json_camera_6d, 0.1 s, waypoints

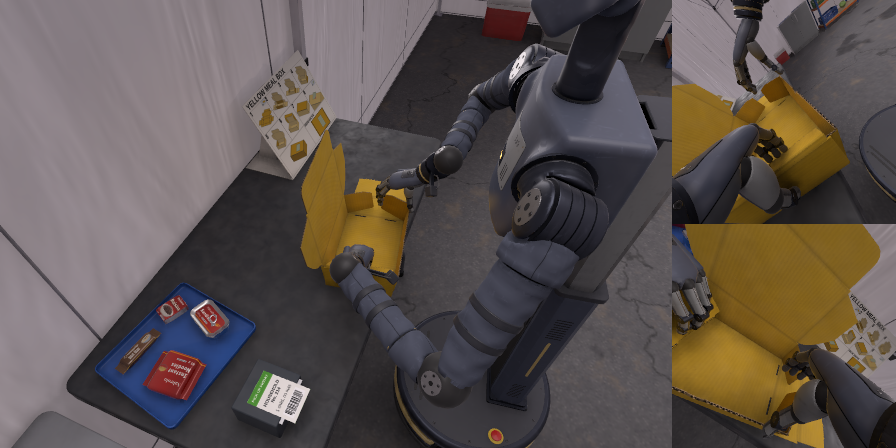R 176 -55 1252, -4 65 76, -94 -28 19, 78, tips 15 0 124, 21 92 125, 4 95 125, -13 94 122, -27 96 106. L 76 135 1160, 5 59 81, -28 79 -55, 52, tips 14 -15 124, 21 -82 125, 4 -81 125, -12 -79 121, -28 -79 110. Base. Camera 1759, -3 -68 -73
{"right": {"position": [0.176, -0.055, 1.252], "rotation": [-0.331, 0.712, -0.619, -0.943, -0.275, 0.187], "gripper": 0.078, "thumb": [0.015, 0.000, 0.124], "index": [0.021, 0.092, 0.125], "middle": [0.004, 0.095, 0.125], "ring": [-0.013, 0.094, 0.122], "little": [-0.027, 0.096, 0.106]}, "left": {"position": [0.076, 0.135, 1.160], "rotation": [0.960, 0.193, -0.204, -0.276, 0.786, -0.553], "gripper": 0.052, "thumb": [0.014, -0.015, 0.124], "index": [0.021, -0.082, 0.125], "middle": [0.004, -0.081, 0.125], "ring": [-0.012, -0.079, 0.121], "little": [-0.028, -0.079, 0.110]}, "base": [0.000, 0.000, 0.000]}

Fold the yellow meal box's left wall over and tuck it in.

{"right": {"position": [0.168, -0.069, 1.251], "rotation": [-0.116, 0.761, -0.638, -0.991, -0.132, 0.024], "gripper": 0.066, "thumb": [0.015, 0.003, 0.124], "index": [0.021, 0.082, 0.125], "middle": [0.004, 0.086, 0.125], "ring": [-0.013, 0.085, 0.122], "little": [-0.027, 0.085, 0.109]}, "left": {"position": [0.076, 0.135, 1.160], "rotation": [0.960, 0.189, -0.207, -0.275, 0.779, -0.563], "gripper": 0.051, "thumb": [0.014, -0.015, 0.124], "index": [0.022, -0.082, 0.125], "middle": [0.004, -0.079, 0.125], "ring": [-0.012, -0.079, 0.121], "little": [-0.028, -0.079, 0.110]}, "base": [0.000, 0.000, 0.000]}
